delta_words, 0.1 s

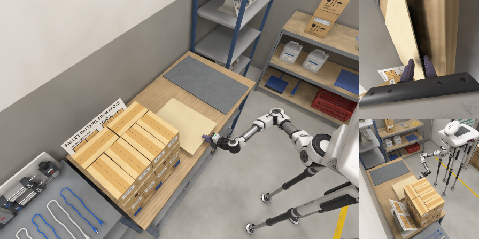R 172 1182 654, -69 50 53, 40 86 -30, 26. Base. Camera 2081, 0 83 56, 100 0 0

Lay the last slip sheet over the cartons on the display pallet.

R right 0 close 26
